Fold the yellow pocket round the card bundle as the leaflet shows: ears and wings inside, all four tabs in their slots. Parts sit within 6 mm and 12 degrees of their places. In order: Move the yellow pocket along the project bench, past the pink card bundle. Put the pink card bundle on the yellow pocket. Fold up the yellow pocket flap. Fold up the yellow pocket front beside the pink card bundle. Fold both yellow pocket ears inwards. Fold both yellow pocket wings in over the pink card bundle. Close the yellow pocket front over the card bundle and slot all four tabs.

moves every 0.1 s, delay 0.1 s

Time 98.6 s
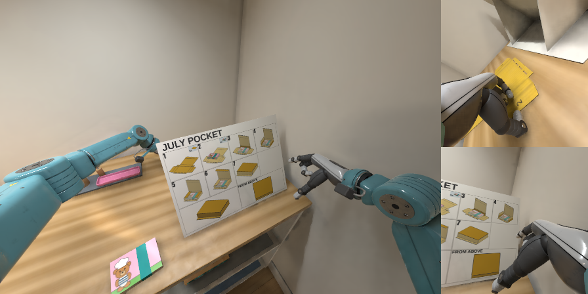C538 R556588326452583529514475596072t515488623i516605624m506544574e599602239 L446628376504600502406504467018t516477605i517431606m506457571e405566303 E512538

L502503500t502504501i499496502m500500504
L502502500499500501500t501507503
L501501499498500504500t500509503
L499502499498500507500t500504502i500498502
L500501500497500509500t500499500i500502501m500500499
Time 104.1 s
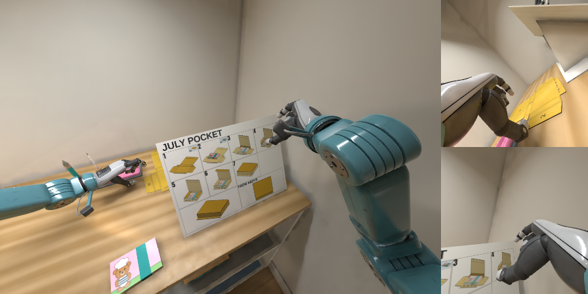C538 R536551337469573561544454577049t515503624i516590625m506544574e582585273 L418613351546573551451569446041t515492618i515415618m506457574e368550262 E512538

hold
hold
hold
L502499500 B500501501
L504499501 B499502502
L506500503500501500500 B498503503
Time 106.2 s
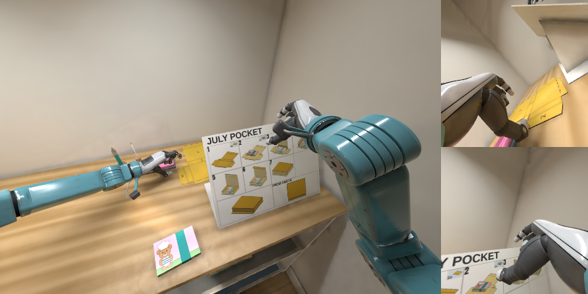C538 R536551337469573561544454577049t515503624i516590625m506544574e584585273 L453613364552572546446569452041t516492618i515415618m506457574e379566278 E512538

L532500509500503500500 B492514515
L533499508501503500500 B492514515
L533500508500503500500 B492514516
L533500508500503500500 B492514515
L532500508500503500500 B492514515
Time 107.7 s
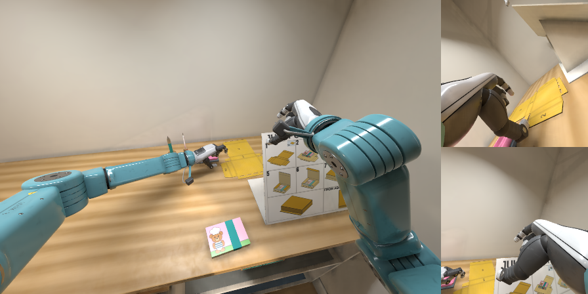C538 R536551337469573561544454577049t515503624i516590625m506544574e583585273 L500613374558572537439569461041t516492618i515415618m506457574e408574301 E512538

L514500502500501500500 B497506506
L512501502500501500500 B497505505
L509500501 B498504504
L506499500 B499502503
L503499501 B499501502
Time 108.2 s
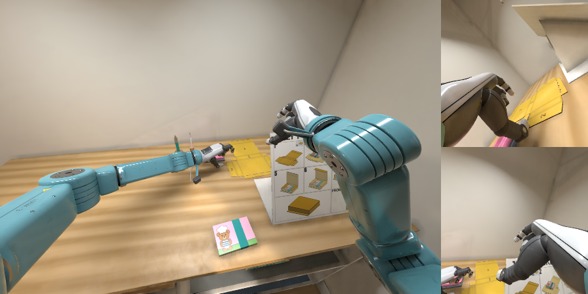C538 R536551337469573561544454577049t515503624i516590625m506544574e583585273 L507613375559572536439569462041t516492618i515415618m506457574e413574304 E512538

L502500501
hold
hold
L500500500500501500500
hold
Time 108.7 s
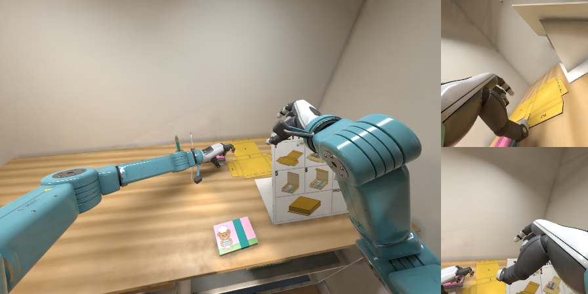C538 R536551337469573561544454577049t515503624i516590625m506544574e582585273 L507613375559572536439569462041t516492618i515415618m506457574e413574304 E512538

hold
hold
R486504498498503502500e496493507 L500500500
R472510496496506503500e491486514
R462519497495510505500e479489514
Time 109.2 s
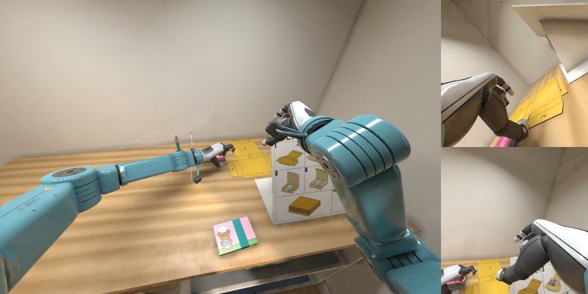C538 R532552336470574560547457577049t515503624i516590625m506544574e582584274 L507613375559572536439569463041t516492618i515415618m506457574e413574304 E512538

R459530500494512506500e466500509
R463539505493512506500e463511502
R470546510492512506500e467516496
R480549516493512507500e474517492
R487550519493512507500e484512493
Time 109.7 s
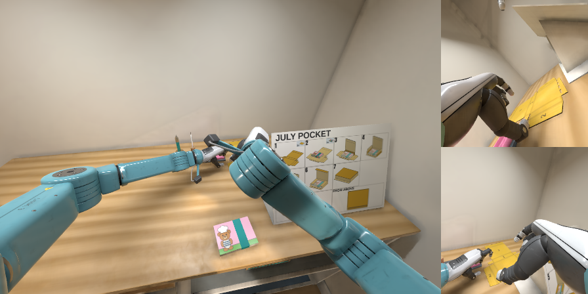C538 R514572339474578557567472569049t515503624i516590625m506544574e566586277 L507613375559572536439569462041t516492618i515415618m506457574e414574304 E512538

R495550522493512507500e496501499
R501550525493512507500e501496503
R509548527493512506500e502495504
R514546528493512506500e502494505
R520543529493512507500e502493505 L502501500
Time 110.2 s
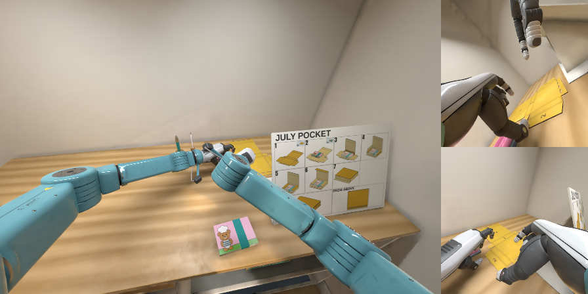C538 R514599352478582552583489554049t515503624i516590625m506544574e562587277 L507613375559572536439569462041t516492618i515415618m506457574e414574304 E512538

R524540529493511507500e503492505 L504504500500499500500
R528534527496508505500e507491505 L505506500
R530529524498504502500e510495502 L506506500500499500500
R527523518 L506506501
R521518512 L506507501500499500500
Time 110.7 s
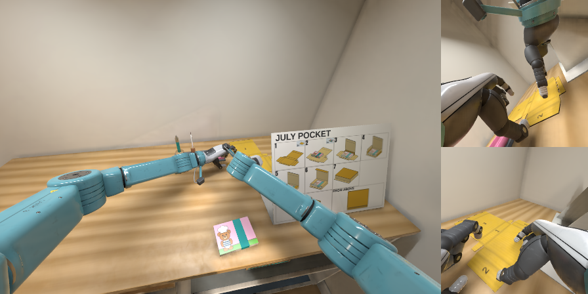C538 R528618366478585548591500541049t515503624i516590625m506544574e564583279 L510615375559572536439569462041t516492618i515415618m506457574e416576304 E512538

R512514506 L506505501
R505511502 L504505501500499500500
R500506500 L502503500
R500505500
Rt498501500i499500500
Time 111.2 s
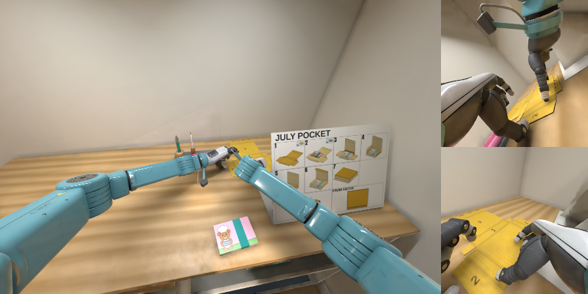C538 R532623368478585548591500542050t517502624i516590625m506544574e566585278 L512617375559572537440569461041t516492618i515415618m506457574e419578304 E512538

hold
Ri499501501
Rt497501501
hold
R500505500 L500500502
Rt498501500
Rt499510500i500492500m500500498
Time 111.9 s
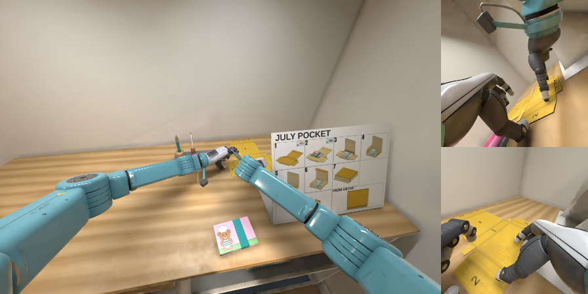C538 R532623368478584549591500542049t516503625i515590626m506544574e566585278 L512617376559572537440569461041t516492618i515415618m506457574e419578304 E512538

Rt500521499i501481500m500500497
Rt501530497i502472498m500500497
Rt499522498i501479498m500500497 L501503500
Rt499504499i500493499m500500497 L502505498
Rt498490501i499507500m500500497 L503505497
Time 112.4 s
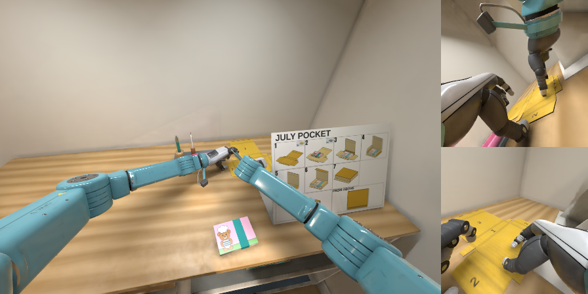C538 R532623368478585549591499542013t517528623i517568625m506544571e566585278 L512618375559572537440569461041t516492618i515415618m506457574e419579303 E512538

Rt498485502i499513501m500500497 L505502498
Rt498485501i499514501m500500497 L506502499
Rt498486501i499513501m500500497 L506502500
Rt497488500i499510500 L505502501t501501500
Rt498491500i499508500m500500501 L505502501
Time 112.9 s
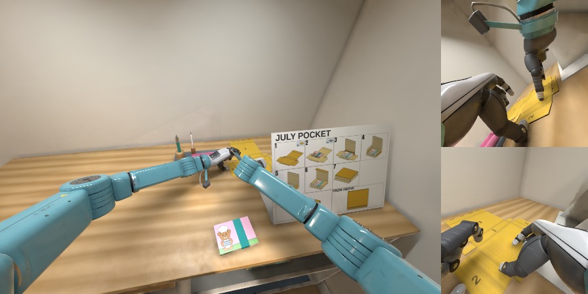C538 R532623368478584549591499542033t518514625i516580626m506544566e567585278 L514618375558572537439569461041t514491617i515415618m506457574e420580303 E512538

Rt497493500i499507500m500500503 L505500501
Rt497494500m500500504 L504498501t502501500
Rt497495500i499505500m500500503 L503494501
Rm500500503 L503491501
Rt497496500 L505489501t503499499
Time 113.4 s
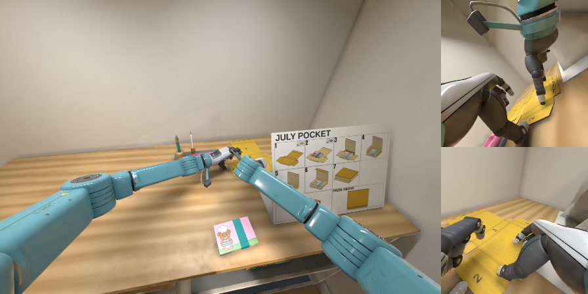C538 R532623368478584549591499542042t518508625i516586626m506544570e566585278 L515617375558572537439569461043t514493617i515415618m506457574e421579304 E512538

Rm500500502 L507489501
L510490502
Rt497496500m500500501 L512492503t503499500
Rm500500501 L510495502
Lt502499501
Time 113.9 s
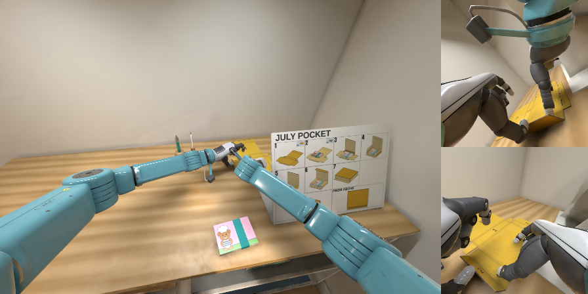C538 R532623368478584549591499542043t518508625i516587626m506544572e566585278 L519612376558572537439569461041t516492617i515415618m506457574e422577306 E512538

R499505499499500500500m500500501 Lt499500501
L500500501t498500500
Lt498500500
L500500501499504503500
L499500501497510507500
L496500502496515511500e512450521
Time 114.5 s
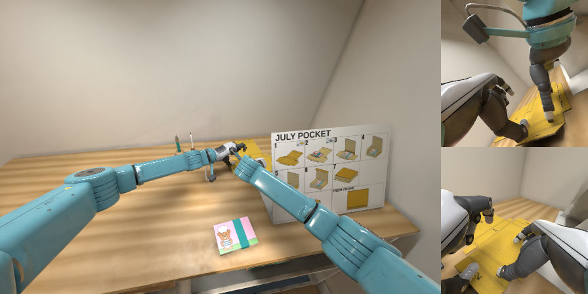C538 R532623368478584549591500542044t518507625i516588626m506544573e566585278 L520612375558573535437568462041t515492617i515415618m506457574e423574307 E512538

L494502502494519514500e524451518
L493505502493521517500
L495503503494516513500
L497501501497507506500
L499501500
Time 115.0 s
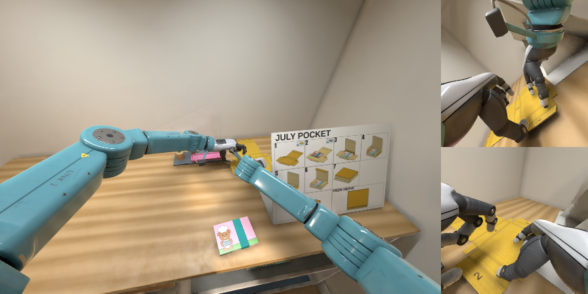C538 R532623368478584549591500542044t518507625i516588626m506544573e566585278 L517613375547587511415548480041t515492617i515415618m506457574e436554315 E512538

hold
hold
Lt500501501i500498502m500500502
Lt501506504i501492505m499499515
Lt500513506i503485506m498481538
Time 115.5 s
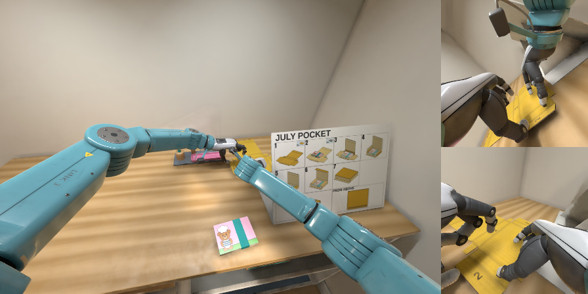C538 R532623368478584549591500542044t518507625i516588626m506544573e566585278 L517613375546588510414547481042t515492618i515413619m506457575e437553315 E512538

Lt497516505i505483504m498451547
Lt499513503i505491502m499441535
Lt501508500i503497500m500460514
Lt502504500i501499500m500480501
Lm500491499
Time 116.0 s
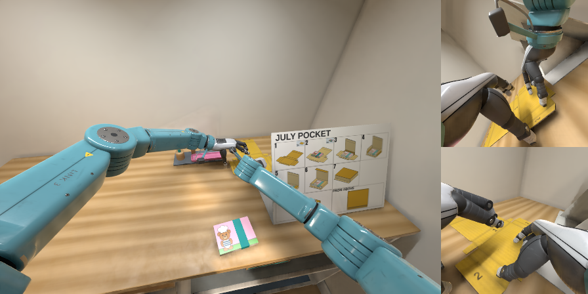C538 R532623368478584549591500542044t518507625i516588626m506544573e566585278 L517613375546588510414547481096t515511623i521398625m504402626e437553315 E512538

Lm500493500
hold
L499501500t499497501i500504501m500505500
L497502500t499494501i500505501m500505500
L494504499t500491501i500507500m500507500
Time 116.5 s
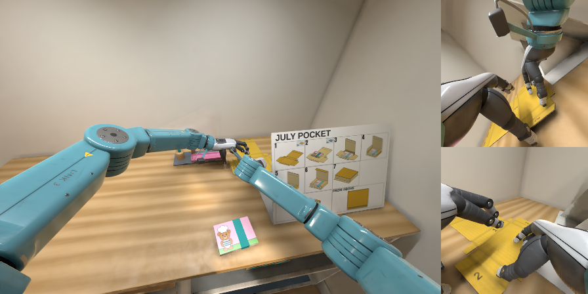C538 R532623368478584549591500542044t518507625i516588626m506544573e566585278 L516613375546588510414547481096t515511624i521399626m504397625e437553315 E512538

L493505499t500488500i501507499m500510500
L493505499t500493500m500508500
L493505499t500491500i500508499m500511500
L493505499t500489500i500511500m500512500
L494506499t500487500i500512500m500512500
